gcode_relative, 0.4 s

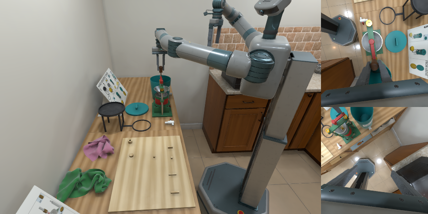R 396 -274 514, 0 0 -100, -19 -98 0, 128. L 731 -64 330, -1 2 -100, 86 51 0, 29. Base. Camera 93 1114 771, 41 -76 -51, -88 -47 -1

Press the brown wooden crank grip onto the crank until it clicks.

T2 G91 G1 X0.8 Y-0.5 Z-7.6 A0.0 B0.0 C0.0 S1.1
